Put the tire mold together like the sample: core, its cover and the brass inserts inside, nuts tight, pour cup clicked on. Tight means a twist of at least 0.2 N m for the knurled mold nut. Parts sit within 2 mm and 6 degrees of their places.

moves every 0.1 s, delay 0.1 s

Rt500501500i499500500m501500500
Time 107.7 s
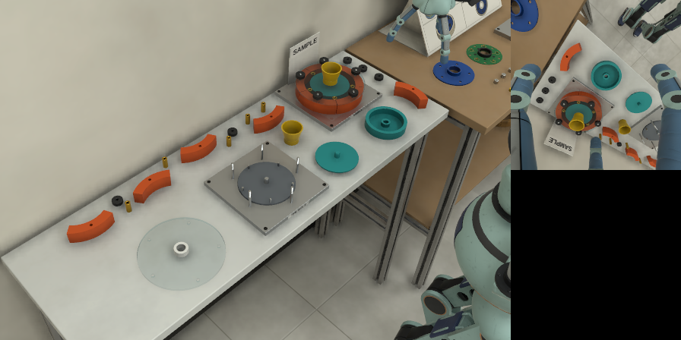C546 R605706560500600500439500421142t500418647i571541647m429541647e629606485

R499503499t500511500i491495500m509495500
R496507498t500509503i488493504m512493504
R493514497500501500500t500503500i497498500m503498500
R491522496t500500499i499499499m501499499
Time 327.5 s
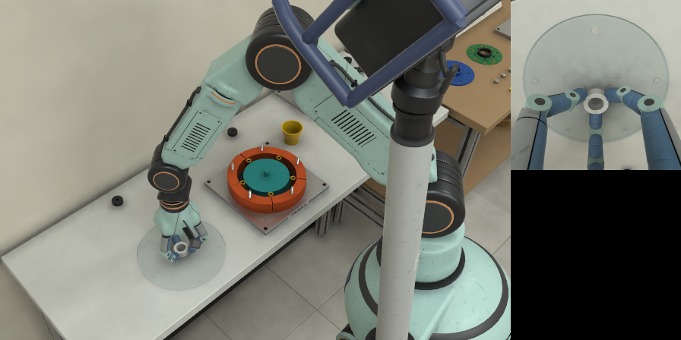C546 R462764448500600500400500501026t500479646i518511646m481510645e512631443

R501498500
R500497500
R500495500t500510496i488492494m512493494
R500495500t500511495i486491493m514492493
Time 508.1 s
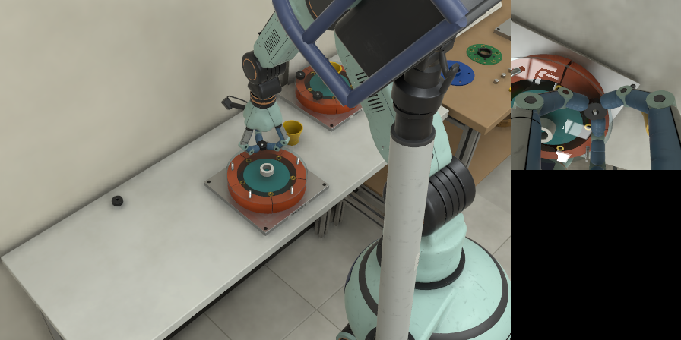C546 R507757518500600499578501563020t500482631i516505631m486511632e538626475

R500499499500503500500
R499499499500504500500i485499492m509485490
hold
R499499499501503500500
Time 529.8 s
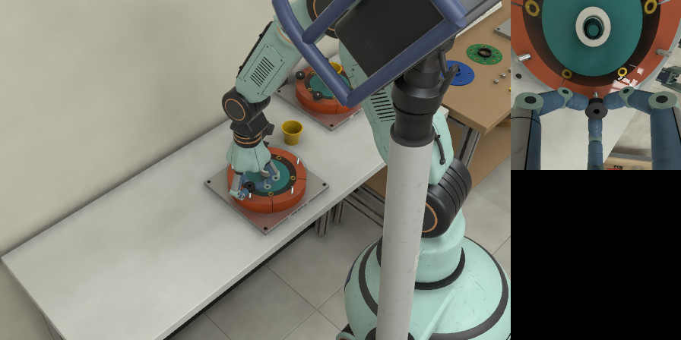C546 R499752479503600495550495413022t500481631i517508631m483509631e537616456

R501502500
R500502500
R500502500
R500502500
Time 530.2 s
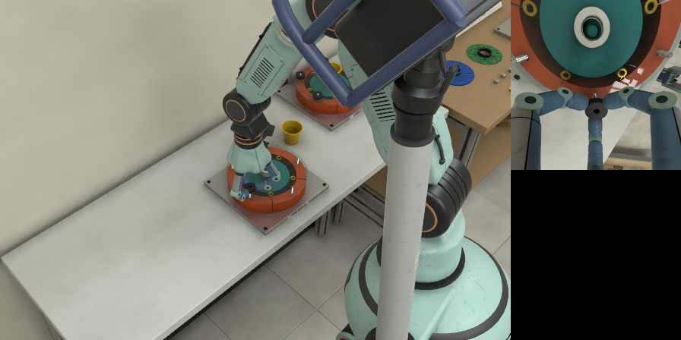C546 R500753479503600495550495413022t500481631i517508631m483509631e537617456

R500503500i494498497m505497497
R499504500
R499503500
R499503500m505498497
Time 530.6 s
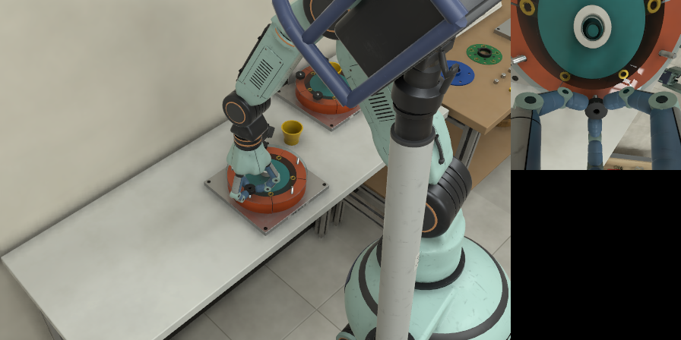C546 R499754479503600495550495413021t500481631i517509631m483508631e536617457

R500503500
hold
R500502500
hold
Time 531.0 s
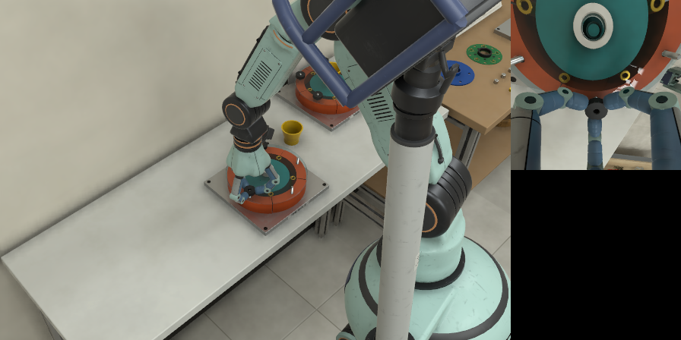C546 R499755479503600495550495413021t500481631i517509631m483508631e535618457

R500501500
R499501500
R499502500
R500500500
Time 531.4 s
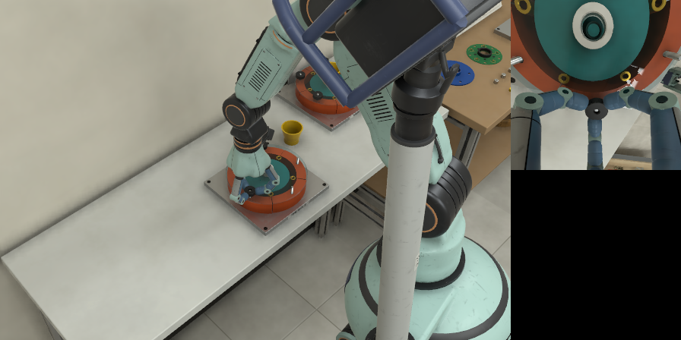C546 R499756479503600495550495413021t500481631i517509631m483508631e535618457

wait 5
Ri495498497m504499498
Rt500501500i498499499m502499499
Rt500499500i501500500m499500500
Rt500497500i502501500m498501500
Rt500495500i504502500m496502500
Ri503502500m497502500
hold
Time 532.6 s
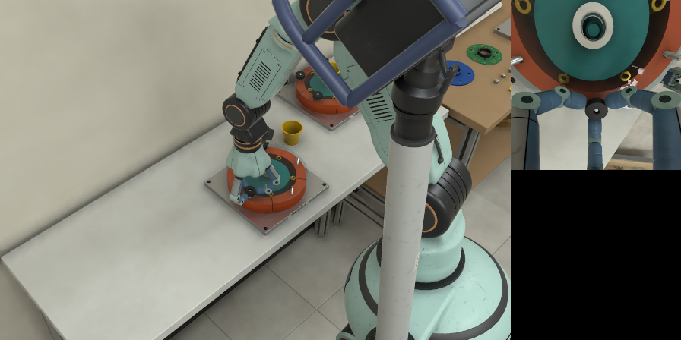C546 R499756479503600495550495413028t500477631i520510631m480509631e535618457

Rt500499501i501501501m499502501
Rt500499501i501501501m499502501
R500500500501500501500t500499501i501501501
R500499500503500502500
R500498500503500502500
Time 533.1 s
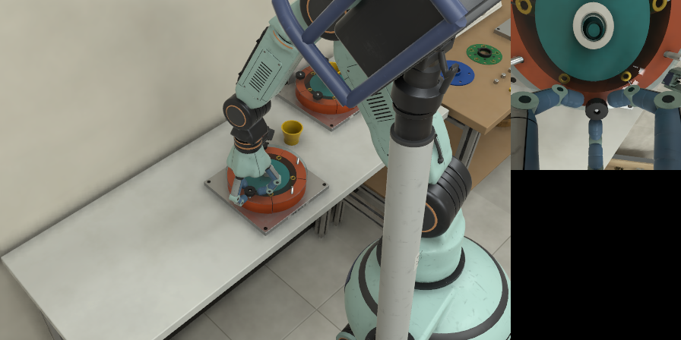C546 R499756479502600497550496413033t500475632i522512632m479512632e535618457

R500499500502500501500i500501500
R500500500502500500500
R500500500
hold
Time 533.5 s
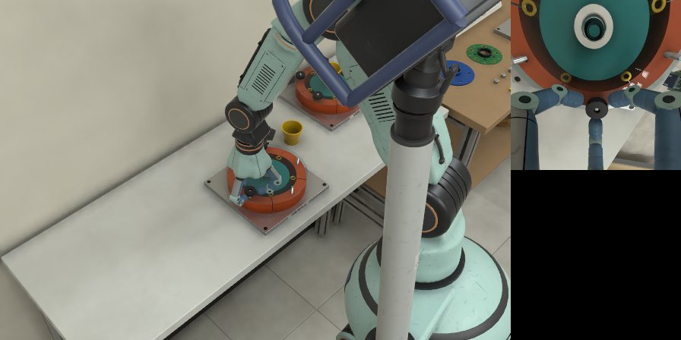C546 R499755479500600500550500413034t500475633i522513632m478512632e536617456

hold
Rt500503500i498499500m502499500
Rt500512500i490494500m510495500
Rt500512500
Rt500502500i497498500m502499500
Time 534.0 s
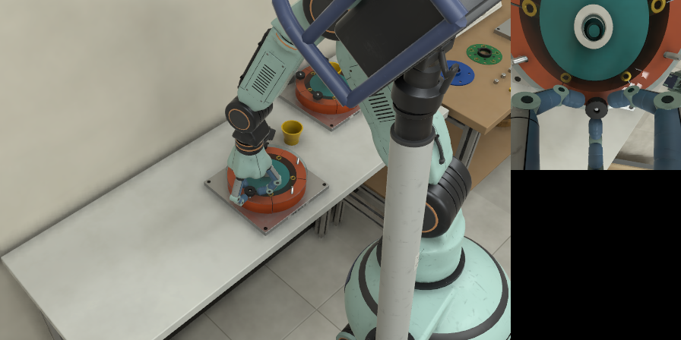C546 R499755479500600500550500413028t500479633i519511633m481511632e536617456

Rt500499498i498499497m502499497
Rt500501496i495497494m505497495
Rt500504496i493496494m506496495
Ri494497496
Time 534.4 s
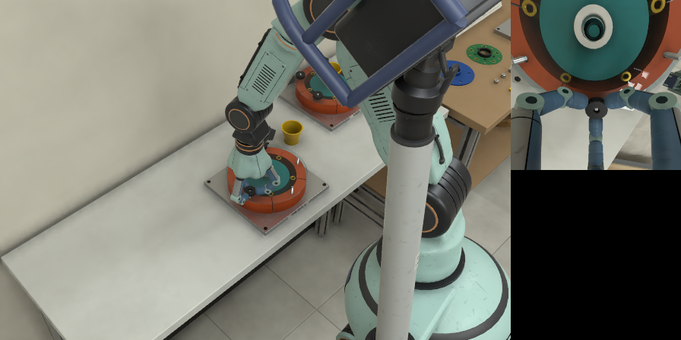C546 R499755479500600500550500413023t500481632i517510632m483509632e536617456

Rt500503498m505497497
hold
hold
R500499500500508500500
R500500500500519500500
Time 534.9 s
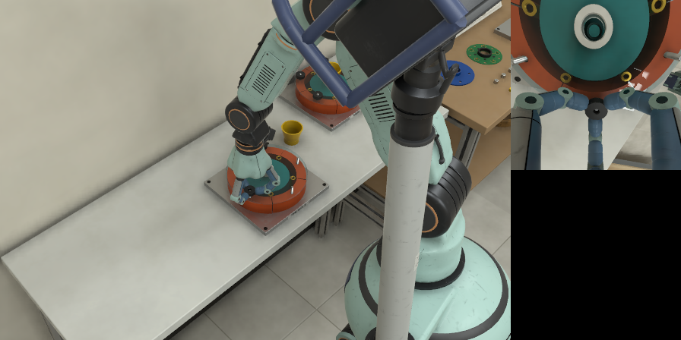C546 R499755479500600500550500413021t500482631i516510631m483509632e536617456

R500501500500532500500
R500501500500544500500m506498497
R501501500500551500500
R501501500500553500500
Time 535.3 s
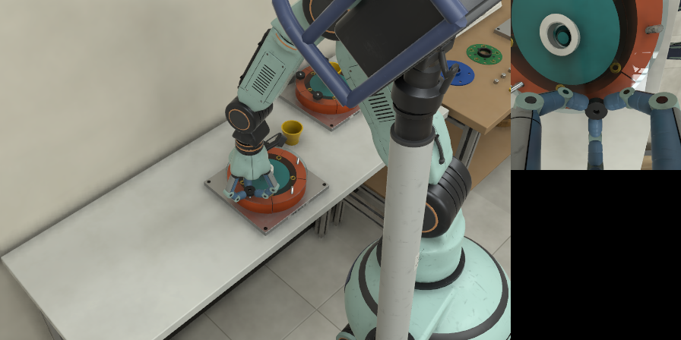C546 R499755479500600500507500400021t500482631i516510631m483509632e536617456

R501500499500553500500
R500500499500553500500
R500500500500553500500
R501500500500552500500
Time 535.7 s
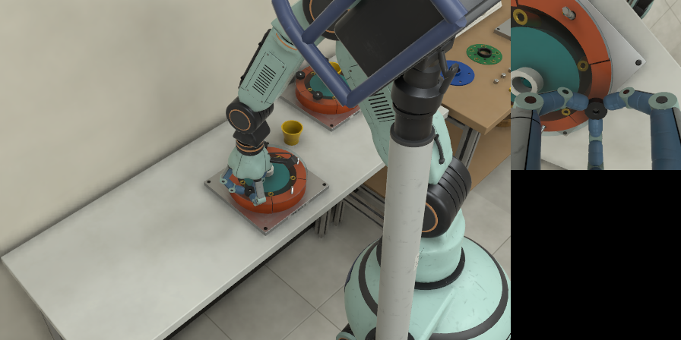C546 R499756479500600500433500426021t500481631i516509631m484509632e536617456

R501500500500553500500
R500500500500554500500
R500500500500552500500t500502499m505497497
R500499500500552500500
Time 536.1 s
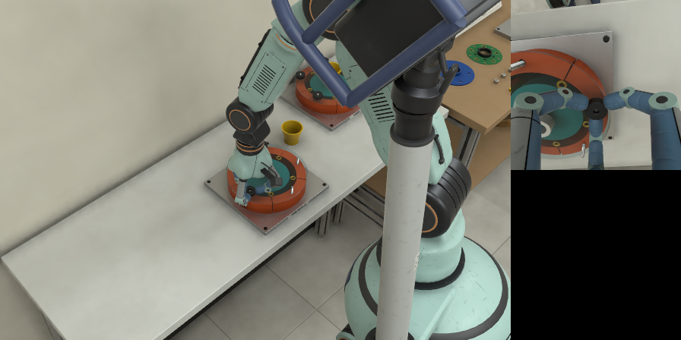C546 R500756479500600500400500496021t500481631i517509631m484509631e536617456

R500500500500553500500
R500500500500553501500
R500500500500553501500t500503499m505497497
R500500499500552500500
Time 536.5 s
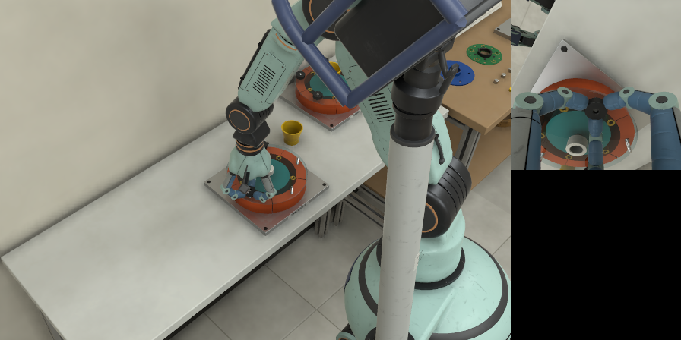C546 R500756479500600500420500561022t500481631i517509631m484509631e536617456

R500500499500553500500
R500500499500553500500
R500500500500553500500
R500500500500552500500
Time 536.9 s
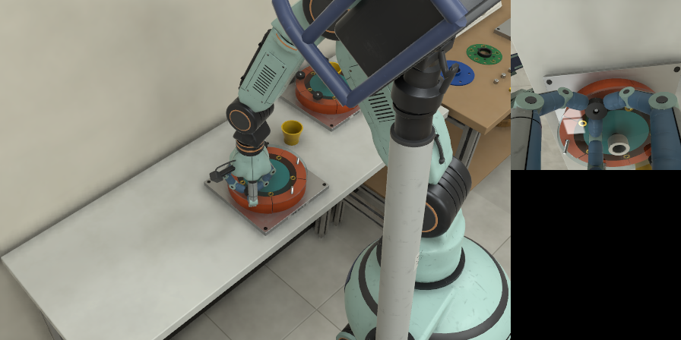C546 R500756479500600500497500600021t500482631i517509631m484509631e536617456

R500500500500552500500
R501500501500553500500
R501500501500553500500m505496497
R500500500500553500500m505497497
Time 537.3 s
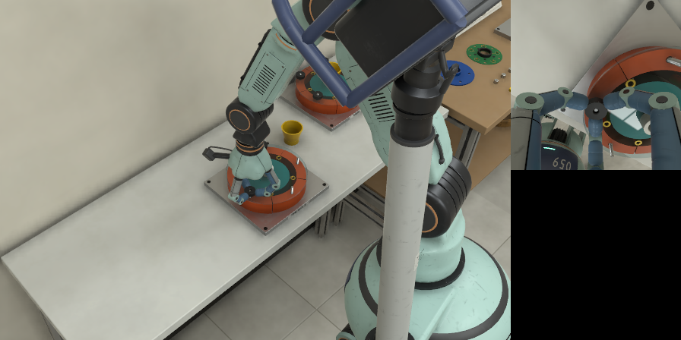C546 R500756479500600500569500572021t500481632i517509631m484509631e536617456

R500500500500553500500
R500500500500553500500
R500500500500545500500
R500500500500534500500
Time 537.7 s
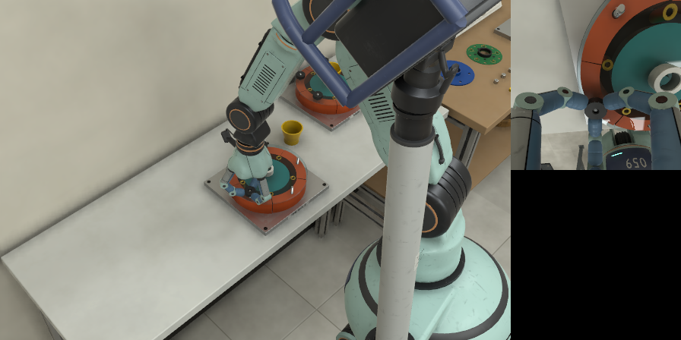C546 R500756479500600500600500502021t500481632i517509631m484508631e536617456

R500500500500520500500
hold
hold
Ri496498498
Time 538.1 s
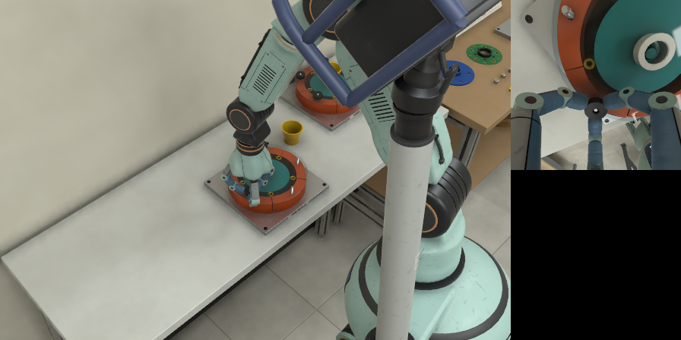C546 R500756479500600500595500469021t500481632i517509631m484508631e536617456

Rt500501499i498499499m502499499
Rt500499500i501500500m499500500
Rt500497500i502501500m498501500
Rt500495500i504502500m496502500
Ri503502500
Rm497502500
Ri501502500
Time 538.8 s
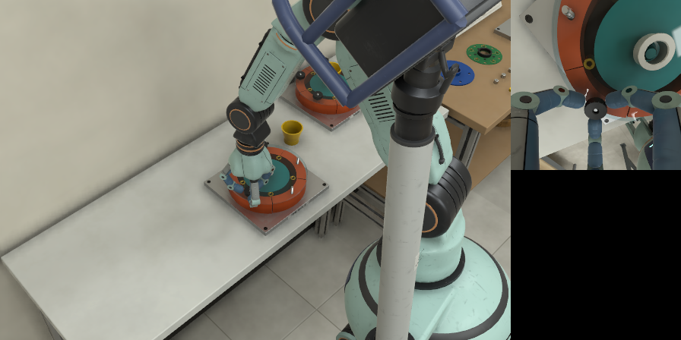C546 R500756479500600500595500469030t500476632i520511632m480510632e536617456

Rt500499501i501501501m499502501
R500500500500493500500i501501501
R500500500500481500500
R500500500500467500500
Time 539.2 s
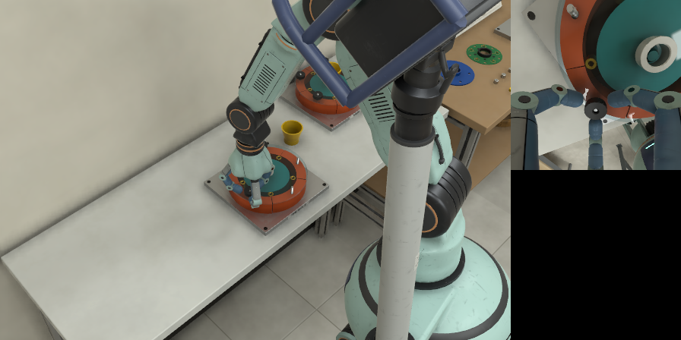C546 R500756479500600500597500477034t500475633i521512632m479512632e536617456

R501500500500456500500
R501500500500449500500
R500499501500447500500
R499499500500447500500
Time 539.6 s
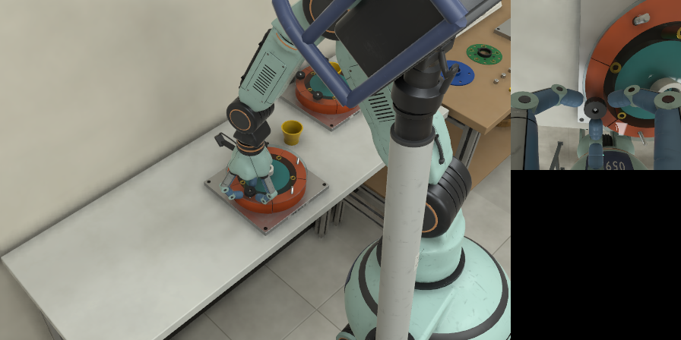C546 R500756479500600500591500543034t500475633i521512633m479512632e536617456

R499500500500447500500
R500500500500448500500
R500500500500448500500
R500500499500448500500
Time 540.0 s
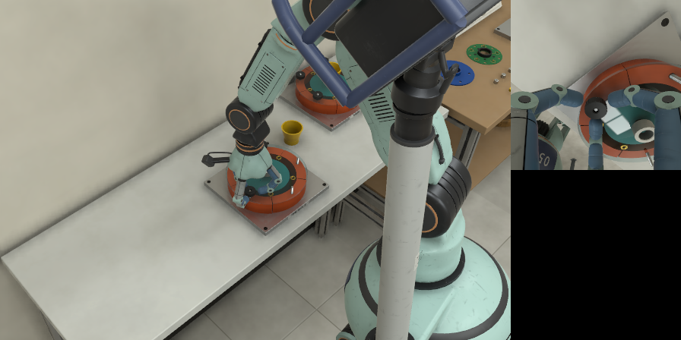C546 R500756479500600500533500594034t500475633i522512633m479512632e536617456

R500501499500447500500
R500501500500448500500
R500500500500448500500
R500500500500447500500
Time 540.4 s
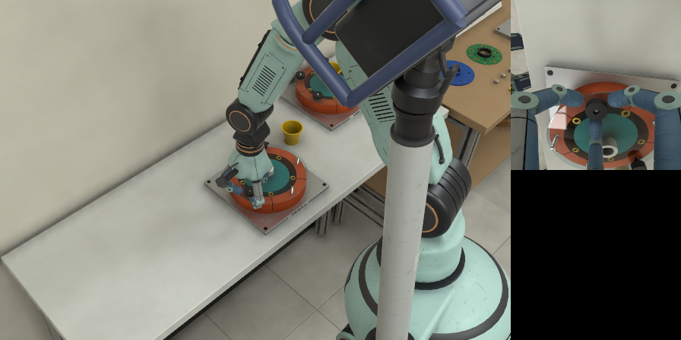C546 R500756479500600500456500590034t500475633i522512633m479512632e535617456

R500500500500448500500
R500500500500447500500
R500500501500446500500
R500500501500447500500
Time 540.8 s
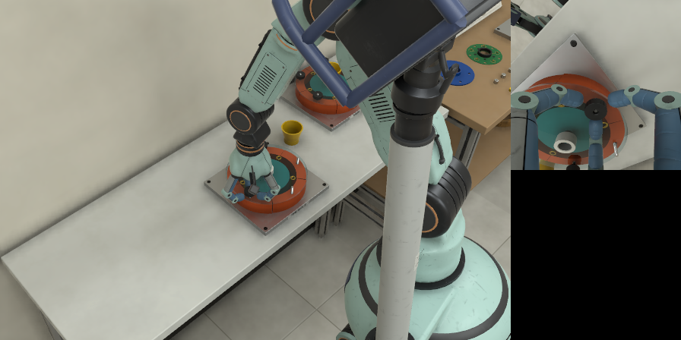C546 R499756479500600500405499532034t500475633i522512633m479512632e536617456

R500500501500447499500
R500500501500447499500
R499500501500447500500
R499500500500448500500
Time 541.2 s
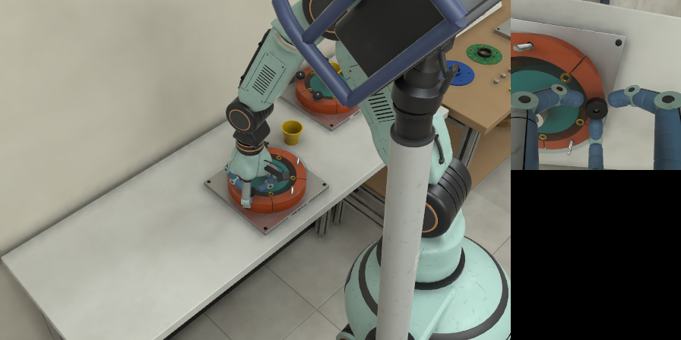C546 R500756480500600500411500454034t500475633i522512633m479512632e536617456

R500500500500448500500
R500500500500447500500
R500500500500447500500
R500500499500447500500
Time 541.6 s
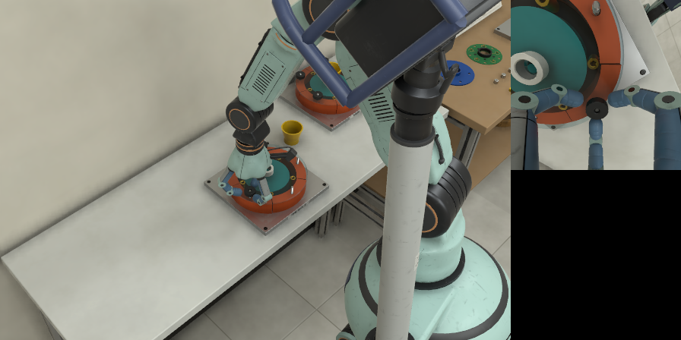C546 R499756480500600500470500405034t500475633i522512633m479512632e536617456

R501500500500448500500
R501500500500455500500
R500500500500466500500
R500500500500480500500
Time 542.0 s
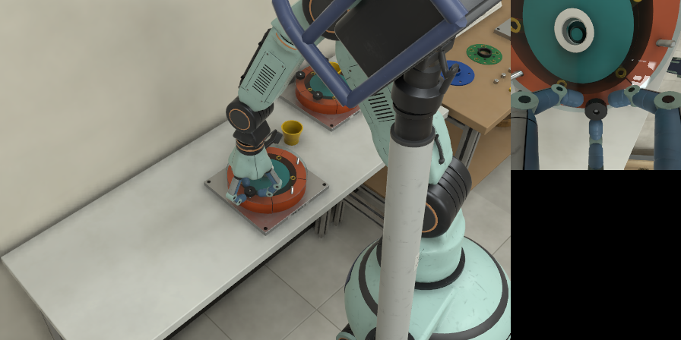C546 R500756480500600500539500408034t500475633i522512633m479512632e536617456

R500500500500492500500
hold
hold
Rt500509500i493496500m507496500
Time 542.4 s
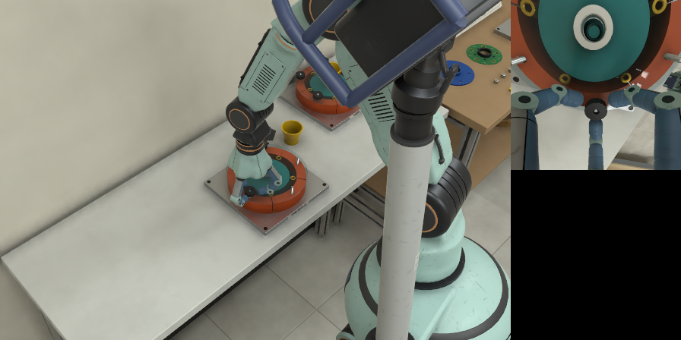C546 R500756480500600500550500414034t500475633i522512633m479512632e535617456

Rt500513500i490494500m510494500
Ri490494500m510494500
Rt500499498i498499498m502499498
Rt500501496i496498495m504498495
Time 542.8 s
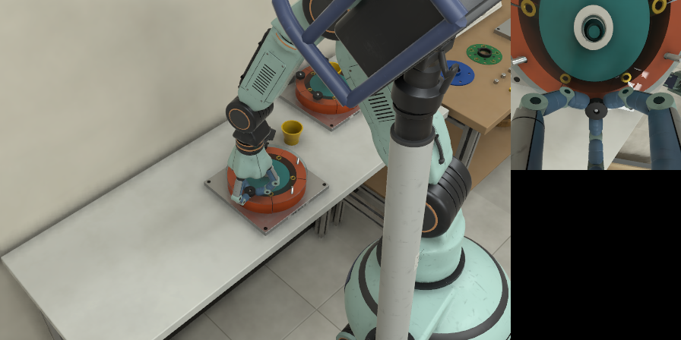C546 R500755480500600500550500413021t500483635i516509635m483510635e536617456

Rt500503495i494497493m507496493
Ri495497495m506497495
R500499500t500503498i495497497
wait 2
R500499500500504500500
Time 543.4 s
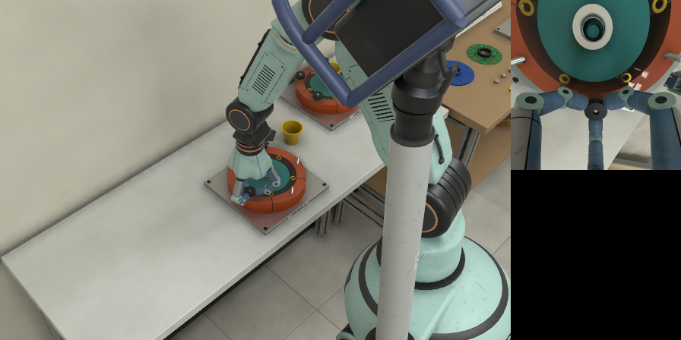C546 R500756479500600500550500413021t500482632i516509632m484509632e535618456

R500499500500513500500
R500499500500525500500
R500499500500539500500m505496497
R500499499500548500500
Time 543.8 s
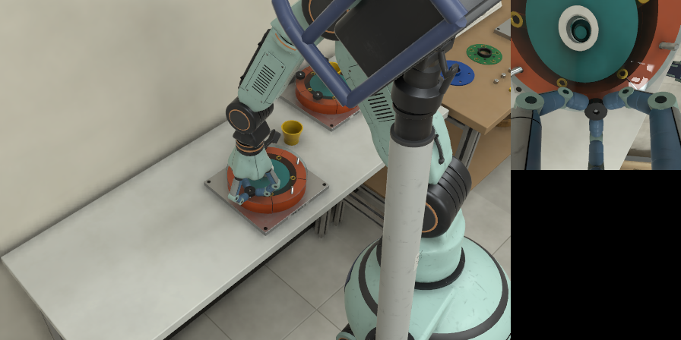C546 R500756479500600500538500407021t500482632i516508632m484510632e535618456

R500499499500551500500
R500500500500552500500
R500500500500553500500
R500499499500552500500
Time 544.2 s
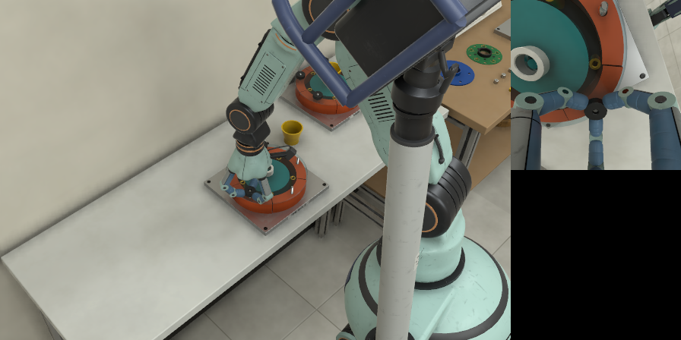C546 R499756479500600500459500409021t500481632i517508632m484509632e535617456

R500499500500552500500i494499497
R500499500500552500500
R500499500500553500500
R500499500500553500500
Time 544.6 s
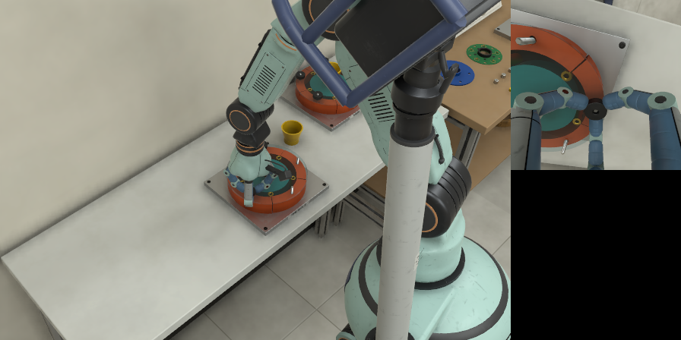C546 R499756479500600500410500455021t500481632i516508632m484509632e535617456

R500499500500552500500
R500499500500553500500
R500499500500552500500m505496496
R500499500500552500500
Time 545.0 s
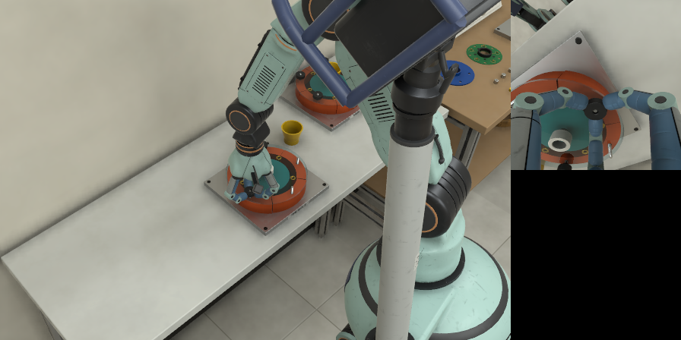C546 R499756479500600500409500542021t500481632i516509632m484509632e535617456

R500499500500552500500
R500499500500552500500
R501499500500552501500
R501499500500553501500i495498497
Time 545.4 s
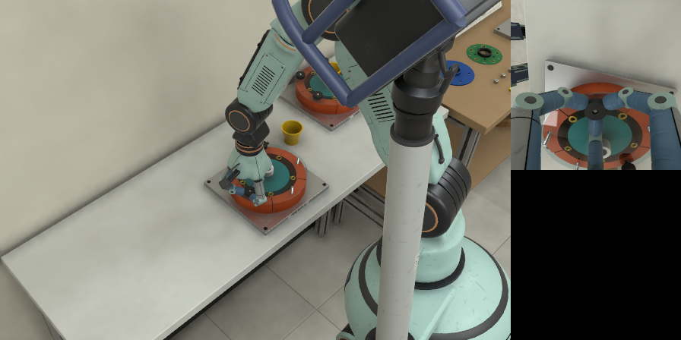C546 R499756479500600500464500593021t500481632i516509632m484509632e535618456

R501499500500552500500
R500499500500552500500
R500499500500552500500m504496497
R500499500500552500500
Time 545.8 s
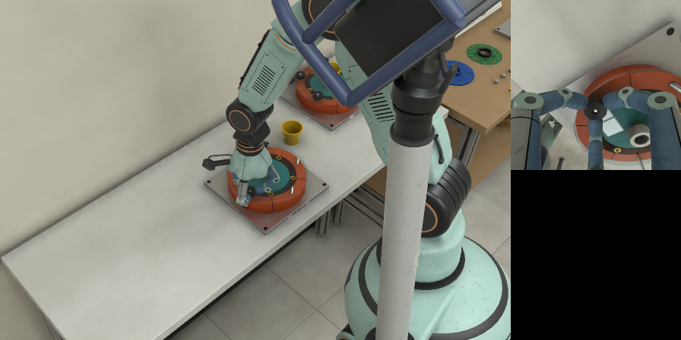C546 R499756479500600500541500591021t500481632i516508632m484509632e535617456

R500499500500552500500
R500500500500553500500
R500500500500552500500
R500499499500549500500
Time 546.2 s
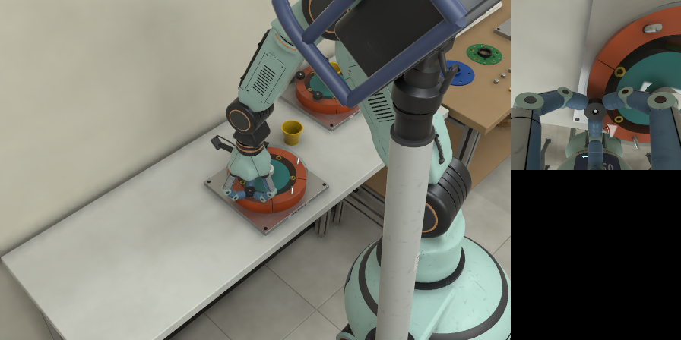C546 R500756480500600500594500535021t500481632i516508632m484509632e535618456

R500499499500539500500
R500500500500528500500
R500500500500514500500t500503499i495498497
Rt500501499i497499498m502497498
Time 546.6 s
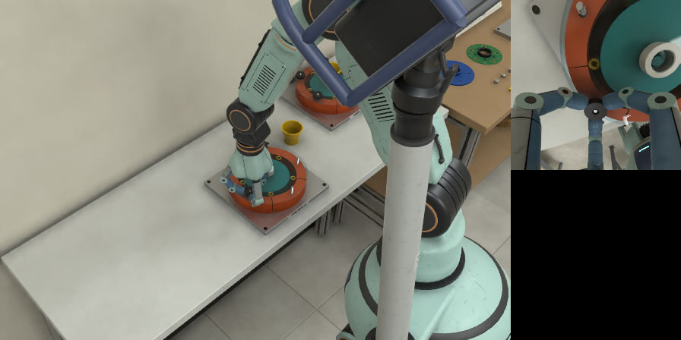C546 R500756479500600500597500477021t500481632i516508632m484509632e535618456

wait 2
Rt500501500i498499499m502498499
Ri499500500m501500500
Rt500499500i501501500m499501500
Rt500496500i503502500m497502500
Rt500495500i504503500m496502500
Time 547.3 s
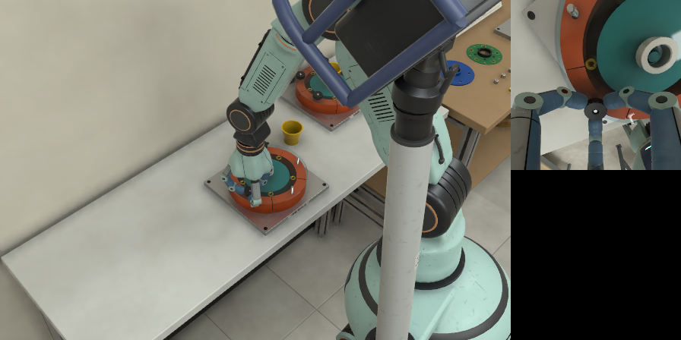C546 R500756479500600500596500474024t500480632i517509632m483509632e535617456

Ri503502500
Ri503502500m497502500
Rt500499500
Rm499501500
hold
